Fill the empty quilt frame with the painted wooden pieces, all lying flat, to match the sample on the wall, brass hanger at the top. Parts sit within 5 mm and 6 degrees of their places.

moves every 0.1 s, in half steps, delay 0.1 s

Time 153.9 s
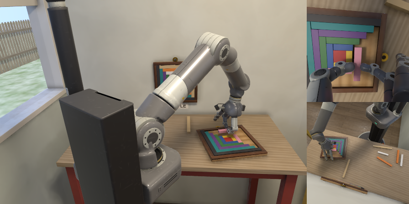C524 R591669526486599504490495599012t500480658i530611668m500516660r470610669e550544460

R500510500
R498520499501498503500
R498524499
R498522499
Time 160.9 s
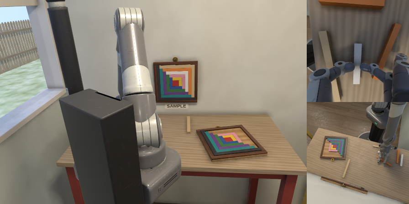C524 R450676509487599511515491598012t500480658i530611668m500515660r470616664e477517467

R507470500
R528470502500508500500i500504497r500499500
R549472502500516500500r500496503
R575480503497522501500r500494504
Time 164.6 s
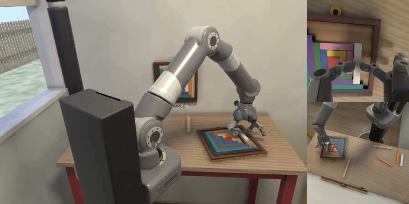C524 R607670514503599515599495511012t500480658i530610669m500515660r470605671e542537463

R500522500
R495512497
R491504492
R493500493
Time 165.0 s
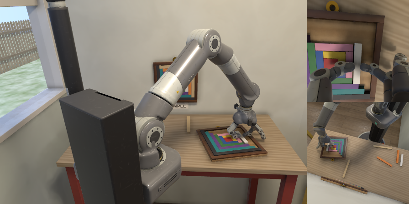C524 R606675514503599515599495510012t500480658i530610669m500515660r470605671e543539464

hold
hold
hold
Rt500502499i500502499m500498499
Rt500500499i500501500m500499500
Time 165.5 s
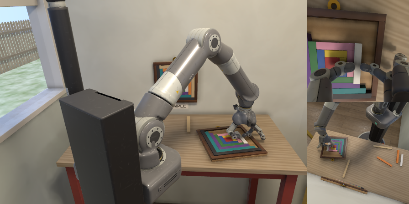C524 R606675513504599515599495510012t500480658i530610669m500516660r470605671e543539464

Rt500498500m500501500
R498498499498500499500t500496500m500503500
Rt500495501m500504500
Rt500497500i500504497m500504500r500504497
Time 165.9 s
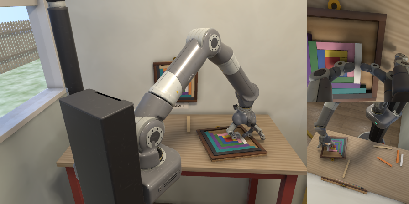C524 R606675513504599514599495510014t500479658i530610669m500517661r470605671e542539464

R502500501t500499500i500508494r500511492
Ri500510492r500514490
R500494500i500509492r500511492
R500482500i500509493r500508494
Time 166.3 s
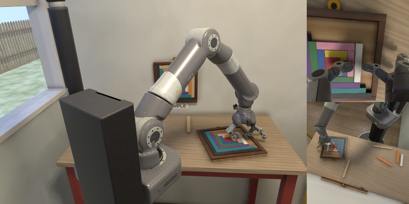C524 R606675513504599514599494510021t500476658i530615665m500521661r470615664e542539464

R493474500i500509492r500506496
R481470499500502500500
R461474500
R437484501500502500500i500505496r500501499
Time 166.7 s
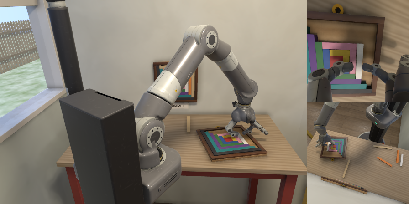C524 R604670513504599514599494510021t500476658i530621660m500521661r470624657e539535463

R411492503500504500500
R391498504i500502498
R382500502500502500500
R381500501500504500500
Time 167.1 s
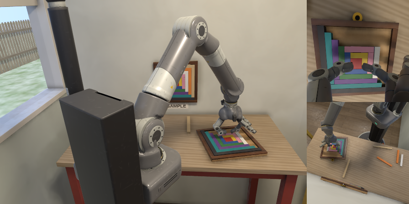C524 R586667514505599515600494508021t500476658i530625657m500521661r470623658e529527463

R381500501
R380500503499504502500
R382500502
R382500502498504499500
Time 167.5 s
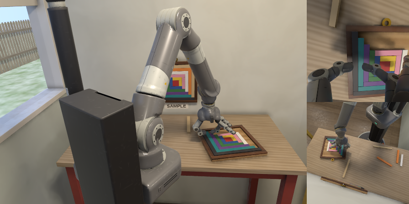C524 R559667515506599515600493505021t500476658i530624657m500521661r470623658e514519462

R381500501
R380500503499502502500
R382500502499504502500
R382500502500504500500
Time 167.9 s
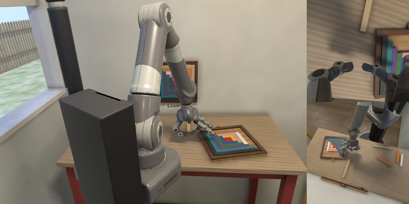C524 R533667515507599514600493502021t500476658i530624657m500521661r470623658e499515463

R381500501500502500500
R385500502500502500500
R388500501500504500500
R387500503
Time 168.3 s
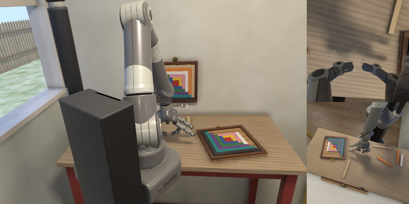C524 R504667516507599514600493499021t500476658i530624657m500521661r470623658e478513461

R385500502500502500500
R385500502500504500500
R382500502
R380500503500502500500
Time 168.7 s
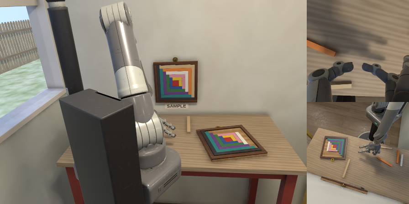C524 R482667517508599514600492496021t500476658i530624657m500521661r470623658e465514459

R381500501
R382500502500504500500
R381500501
R381500501500502500500
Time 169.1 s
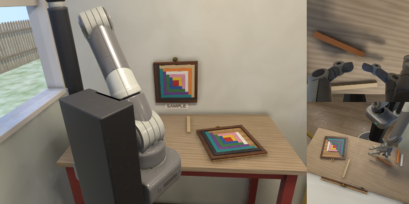C524 R456667518509599514599492493021t500476658i530624657m500521661r470623658e448517453

R382500502500504500500
R381500504e453522487
R382502502499502502500e472520503
R385506502499502502500e478522514
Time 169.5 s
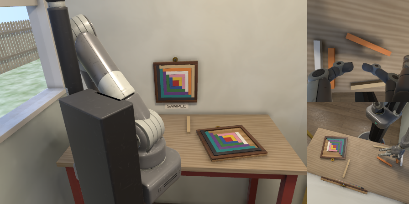C524 R429667519510599513599491491021t500476658i530624657m500521661r470623658e434522449

R392512502500504500500e476526518
R407520502e472530517
R430526501502502501500e471532511
R456520501e477524506
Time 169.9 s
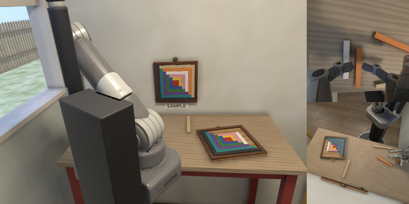C524 R406670519511599512599490488021t500476658i530624657m500521661r470623658e428528452

R476512500
R490504500
R498502499
hold
